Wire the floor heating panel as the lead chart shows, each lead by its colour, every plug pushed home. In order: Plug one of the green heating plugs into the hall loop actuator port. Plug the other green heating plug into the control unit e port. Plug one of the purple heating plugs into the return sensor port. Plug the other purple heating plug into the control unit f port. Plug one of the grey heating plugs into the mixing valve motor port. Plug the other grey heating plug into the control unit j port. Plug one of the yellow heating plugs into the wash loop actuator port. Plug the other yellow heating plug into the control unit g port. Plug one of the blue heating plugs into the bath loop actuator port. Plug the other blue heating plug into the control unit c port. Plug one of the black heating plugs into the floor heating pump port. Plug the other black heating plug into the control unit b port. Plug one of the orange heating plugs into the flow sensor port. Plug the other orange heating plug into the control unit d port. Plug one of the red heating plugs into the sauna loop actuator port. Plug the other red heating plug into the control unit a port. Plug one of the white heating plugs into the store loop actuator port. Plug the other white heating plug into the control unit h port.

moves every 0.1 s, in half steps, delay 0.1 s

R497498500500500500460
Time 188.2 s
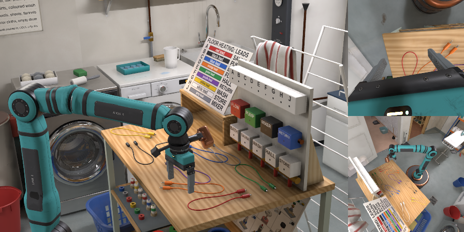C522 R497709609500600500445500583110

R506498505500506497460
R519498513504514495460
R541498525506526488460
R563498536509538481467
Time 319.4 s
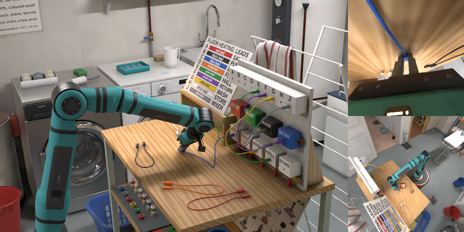C522 R499734731460579547424500434013

R498486501
R498466501
R497440500
R496426498
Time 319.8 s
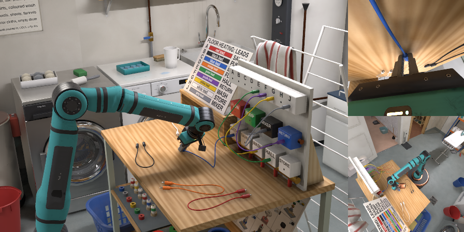C522 R499733731459579547424500434013

R496430498
R496446498
R497468500
R497484500
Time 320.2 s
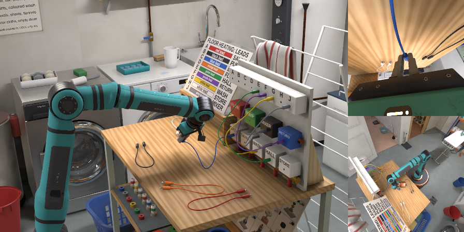C522 R499722731460579546424500434013

hold
hold
hold
R511484495500510500500
R523470488500520500500
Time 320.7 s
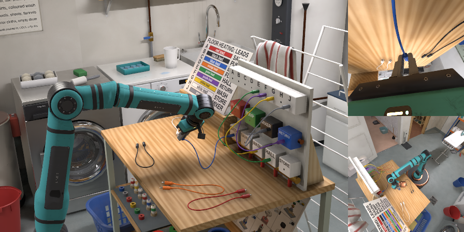C522 R499720731460579547425500434013

R539448479500536500500
R552434472499550498500
R559422469500560497500
R564416468500564497500
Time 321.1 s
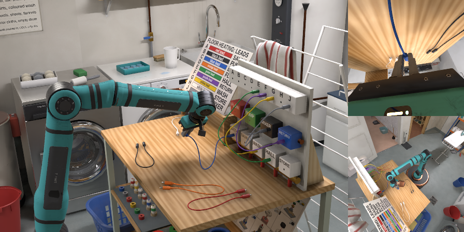C522 R505713728468579553414499449013

R562412467500566497500
R560410466502566499500
R556408464500568497500
R554410463500568497500
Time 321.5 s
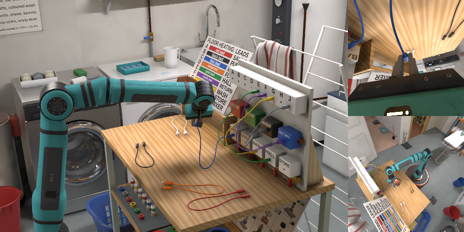C522 R516698722490579561401499485013

R553406461500568497500
R552402459500568497500
R551400458499568498500
R551400458499568498500
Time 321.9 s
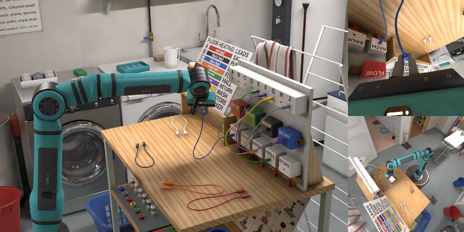C522 R524685716512579560402499520013

R551400458500568497500
R553400457500568497500
R550400453500568497500
R549402455499566498500
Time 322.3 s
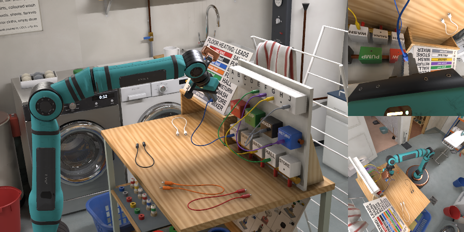C522 R534668709534579550418499557013

R554410458498564497500
R561426468498558497500
R569460486498542497500
R574494506499524498500
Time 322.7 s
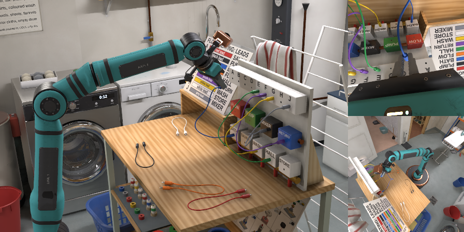C522 R544651700552579531450499586013

R566514519
R550516521
R526508516500502497500
hold
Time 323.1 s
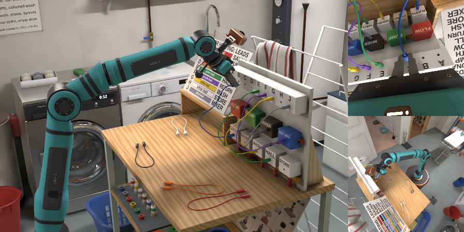C522 R556652702555579525459500591013

hold
R498498501500500500500
hold
hold
